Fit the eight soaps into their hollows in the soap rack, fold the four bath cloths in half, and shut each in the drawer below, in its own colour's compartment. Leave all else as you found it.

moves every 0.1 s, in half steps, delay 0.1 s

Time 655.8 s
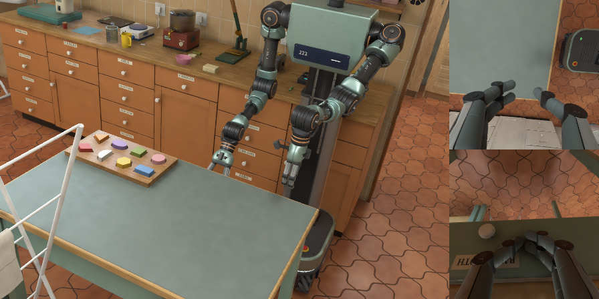C531 R513768628471577443590502456002t500490646i512509647m488508647e565702730 L576717567499600495546505589028t500524646i512478646m488478646e625670634

R496496488
hold
Rm500509503
Rm500510503
hold
R499494491
R497494490m500510503
R496494488
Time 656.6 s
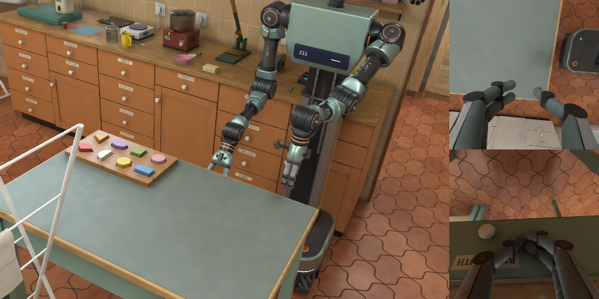C531 R513768627471577443590502456002t500490646i512509647m488509646e565702729 L576717567499600495546505589028t500524646i512478646m488478646e625670634

R496494488
R495492485
Rm500511504
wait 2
R498492493
R502490501m500512505
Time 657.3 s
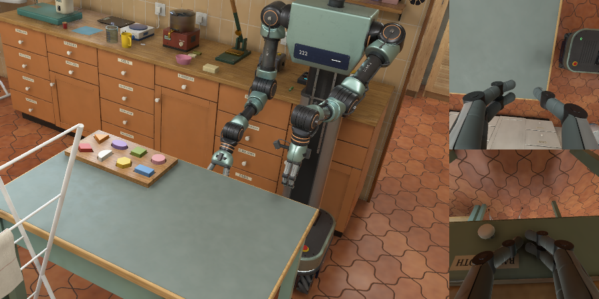C531 R513769627471577443590502456002t500490646i512509647m488509645e564702728 L576717567499600495546505589028t500524646i512478646m488478646e625670634

R507492511
R513494524
R521494537501500498500m500500501
R522488544503500497500m500492497
R523484549508500496500m500491497
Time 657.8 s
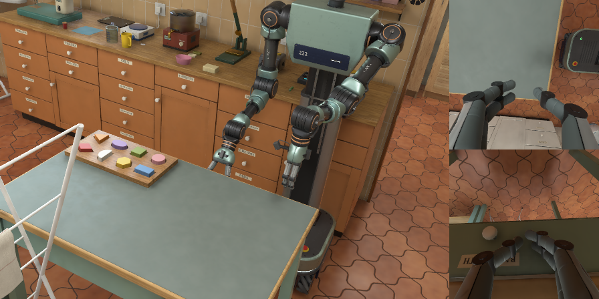C531 R515767631471576442590501456008t500490646i512509647m488520650e567703733 L577717566499600495545505589028t500524646i512478646m488478646e625670634

R522484546510500497500m500493497
R515490529
Rm500498499
hold
hold
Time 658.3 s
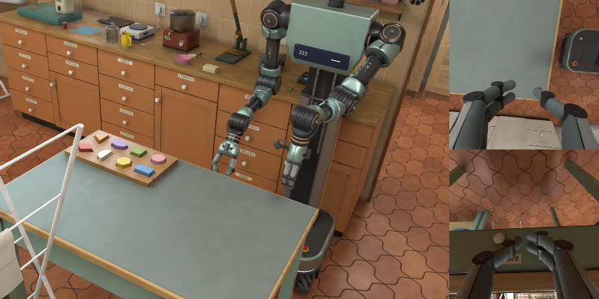C531 R520765640472580447590502456003t500490646i512509647m488510647e571702741 L576717567499600495546505589028t500524646i512478646m488478646e625670634

R510484519505500498500t500496500i500504500m500503500 L515498505t500504500i500495500m500495500
R519470536511500493500t500487500i500512500m500512500 L531498509497500501500t500513500i500487500m500487500
R522460540513500494500t500480500i500520500m500520500 L545500510495500502500t500520500i500479500m500479500
R521456537513500494500t500475500i500526500m500526500 L558502510495500502500t500525500i500474500m500474500
R518456534513500492500t500473500i500528500m500528500 L569504510495500502500t500527500i500472500m500472500
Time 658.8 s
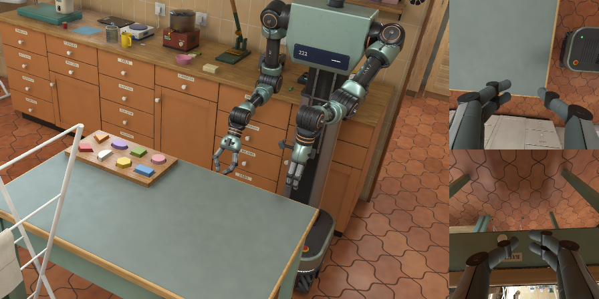C531 R522761645475583451590501456016t500483646i512516647m488516647e573701745 L580717567499600494546506589043t500531646i512471646m488471647e628676637

R516456533513500492500t500472500i500529500m500528500 L575504510495500502500t500529500i500476501m500472500
R514458531513500494500t500473500i500529500m500529500 L575506510495500502500t500524500i500476500m500478500
R516462531513500494500t500472499i500524500m500524500 L577508511493500502500t500514500m500486500
R516466527510500495500t500478499i500518500m500518500 L572506513495500502500t500508499i500490499m500492499
R513472522508500496500t500488499i500513499m500513499 L562504512495498502500
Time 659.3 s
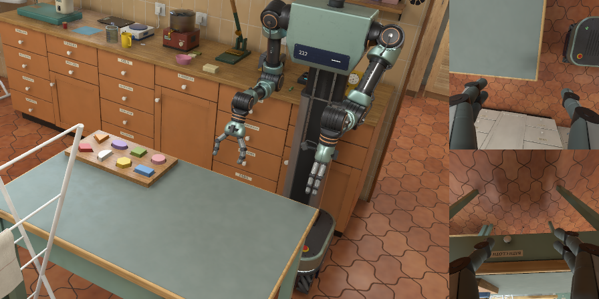C531 R526749654480590461590501457098t500442647i512557648m488557648e575700748 L600719570496599488545513588122t500571646i512432647m488432647e641688644

R509480516507500498500t500494499 L548504509t500502500
R505486510505500498500t500499500 L534504506497500501500
R502492505 L520502503t500499500
hold
hold
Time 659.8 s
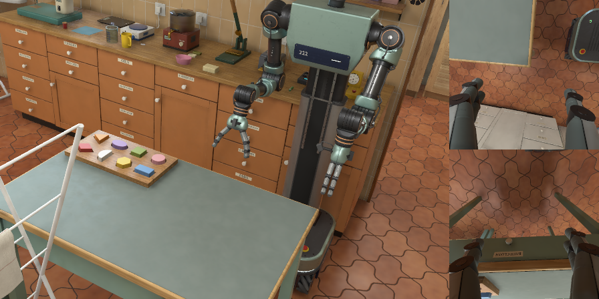C531 R529744659483593467590501457126t500425645i512574647m488574647e576700748 L613720572494598484544517588126t500576646i512426646m488427646e651693647

hold
hold
hold
hold
hold
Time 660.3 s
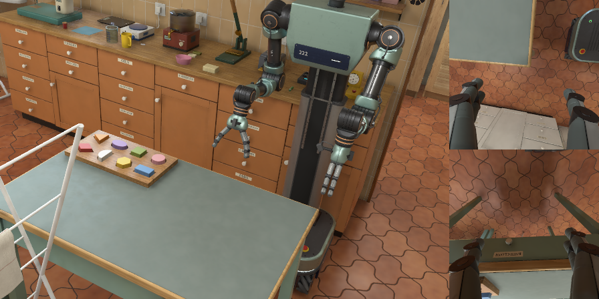C531 R529744659483593467590501457126t500425646i512574647m488574647e576700748 L613720572494599484544517588126t500575646i512426646m488427646e651693647

hold
hold
hold
hold
hold
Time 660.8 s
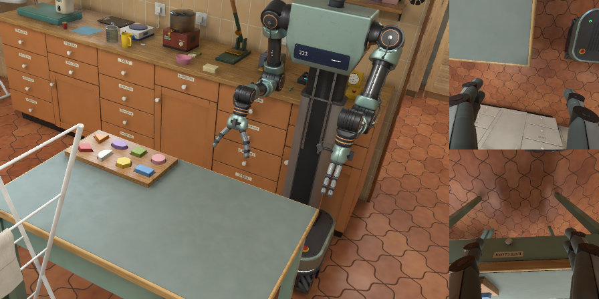C531 R529744659483593467590501457126t500425646i512574647m488574647e576700748 L613720572494599484544517588126t500575646i512426646m488427646e651693647

done
